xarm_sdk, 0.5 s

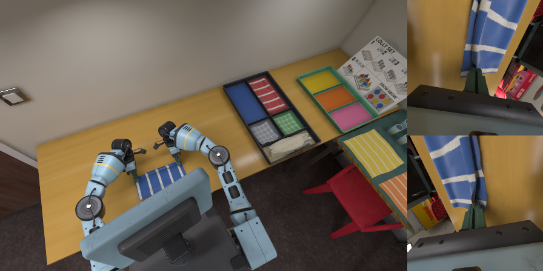R 540 -122 843, -62 0 -79, 79 1 -62, 3. L 538 109 844, -62 0 -79, -79 0 62, 3. Base. Camera 134 -46 1943, 41 -22 -89, -40 -91 4
right.set_servo_cartesian([539.5, -122.3, 843.5, -142.0, -0.3, 90.2])
right.set_gripper_position(21)
left.set_servo_cartesian([538.3, 109.4, 843.7, 142.0, 0.1, -90.0])
left.set_gripper_position(20)
base.move(0.0, 0.0, 0.0)

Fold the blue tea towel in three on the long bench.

right.set_servo_cartesian([534.1, -121.9, 846.0, -141.9, -0.3, 90.2])
right.set_gripper_position(136)
left.set_servo_cartesian([532.7, 110.6, 847.1, 142.0, 0.1, -90.0])
left.set_gripper_position(140)
